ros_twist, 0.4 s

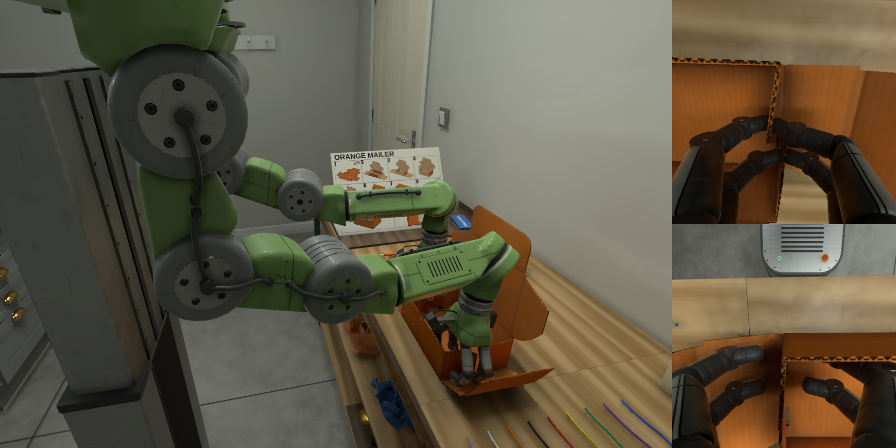R 489 -95 887, -14 -1 -99, -3 100 0, 35, tips 18 -26 130, 18 26 131, -18 25 131, -18 -25 130. L 532 127 910, 0 -1 -100, -2 100 -1, 0, tips 18 -7 136, 18 -19 143, -18 -7 139, -18 6 139. Base. Camera 156 -592 1464, 17 89 -42, 98 -20 -2

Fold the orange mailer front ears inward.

right_twist: {linear: {x: 0.000, y: -0.005, z: 0.129}, angular: {x: 0.00, y: 0.00, z: 0.00}}
right_gripper: {position: 0.040}
right_thumb: {thumb_x: 0.000, thumb_y: -0.005, thumb_z: 0.000}
right_index: {index_x: 0.000, index_y: 0.004, index_z: -0.002}
right_middle: {middle_x: 0.000, middle_y: 0.007, middle_z: 0.000}
right_ring: {ring_x: 0.000, ring_y: -0.008, ring_z: 0.000}
left_twist: {linear: {x: 0.000, y: 0.000, z: 0.000}, angular: {x: 0.00, y: 0.00, z: 0.00}}
left_gripper: {position: 0.000}
left_thumb: {thumb_x: 0.000, thumb_y: 0.000, thumb_z: 0.000}
left_index: {index_x: 0.000, index_y: 0.000, index_z: 0.000}
left_middle: {middle_x: 0.000, middle_y: 0.000, middle_z: 0.000}
left_ring: {ring_x: 0.000, ring_y: 0.000, ring_z: 0.000}
cmd_vel: {linear: {x: 0.000, y: 0.000}, angular: {z: 0.000}}
